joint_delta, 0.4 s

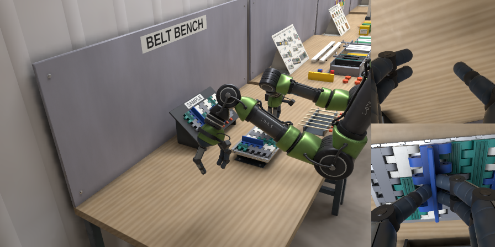R joints -13 12 95 -42 -111 -92, 526 -188 939, 0 0 -100, -1 100 0, 0, tips 0 -8 145, 12 10 147, -12 10 147. L joints 7 10 111 -33 -96 -134, 528 338 1021, 0 0 -100, 43 90 0, 50, tips 0 34 146, 12 -33 147, -12 -33 147. Torso joints 719. Base. Camera 36 1111 1641, 54 -71 -45, -82 -57 -8

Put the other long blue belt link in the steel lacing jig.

R503501481501511517499t500515493i500487494m500487494 L500500500500500500499t500500500i500500500m500500500 B500500500
